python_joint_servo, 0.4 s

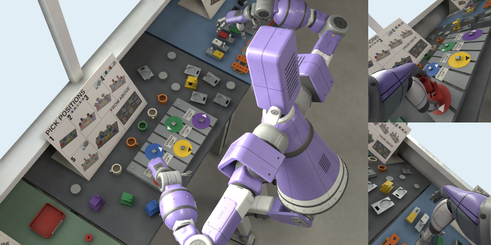R joints -9 80 46 120 78 -64 14, 442 -389 183, 0 0 -100, 98 18 0, 96, tips 15 -12 123, 23 106 124, 6 106 125, -10 40 66. L joints -45 86 49 134 58 -38 21, 378 272 61, 0 0 -100, -87 50 0, 44, tips 16 -16 124, 24 -75 125, 7 -75 125, -10 -43 55. Torso joints 395. Base. Camera 32 742 1623, 22 -40 -89, -85 -52 2
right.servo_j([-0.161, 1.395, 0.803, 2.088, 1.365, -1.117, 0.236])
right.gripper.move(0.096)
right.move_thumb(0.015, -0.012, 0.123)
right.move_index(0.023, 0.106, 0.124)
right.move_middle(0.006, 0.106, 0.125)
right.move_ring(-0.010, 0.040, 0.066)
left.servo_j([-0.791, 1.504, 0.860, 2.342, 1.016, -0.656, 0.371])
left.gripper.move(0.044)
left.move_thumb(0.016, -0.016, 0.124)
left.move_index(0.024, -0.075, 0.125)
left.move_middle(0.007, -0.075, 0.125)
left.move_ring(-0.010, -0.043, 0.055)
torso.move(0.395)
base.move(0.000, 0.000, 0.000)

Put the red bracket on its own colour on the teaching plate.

right.move_middle(0.005, 0.106, 0.125)
left.servo_j([-0.793, 1.509, 0.855, 2.338, 1.009, -0.649, 0.377])
left.gripper.move(0.029)
left.move_thumb(0.020, -0.052, 0.114)
left.move_index(0.022, -0.057, 0.121)
left.move_middle(0.005, -0.058, 0.119)
